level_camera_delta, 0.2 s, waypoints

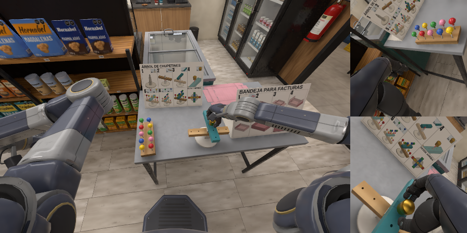R 189 525 377, 1 100 -1, -28 1 96, 37, tips 14 21 124, 24 72 125, 6 73 126, -10 40 58, -22 40 53. L -438 499 226, 0 100 -1, -55 -1 -84, 96, tips 15 12 123, 21 -106 124, 4 -106 125, -13 -107 122, -28 -104 102. Base. Head 0 52. Camera 1523, 0 79 61, 100 0 0

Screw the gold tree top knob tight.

R500500501500446501501t500499500i500499500m500500500r500500505l500500505 L499501501500499499500t500500500 B500500500
